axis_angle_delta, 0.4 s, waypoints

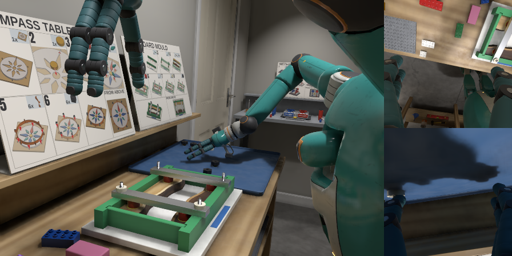R 513 -482 891, 83 -8 -55, 16 98 10, 126, tips 0 -74 146, 12 74 147, -12 75 147. L 470 337 1199, 0 0 -100, 0 -100 0, 126, tips 0 75 145, 12 -74 147, -12 -74 147. Base. Camera 298 702 1218, 19 -96 -19, -98 -20 5

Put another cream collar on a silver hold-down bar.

right position: -0.3 -0.1 1.3; rotation: 0.74 0.34 0.58 3.3; gripper: 12.5; thumb: 0.0 0.4 0.1; index: 0.0 -0.2 0.1; middle: 0.0 -0.3 0.1
left position: 0.0 0.0 0.0
base: 0.0 0.0 0.0
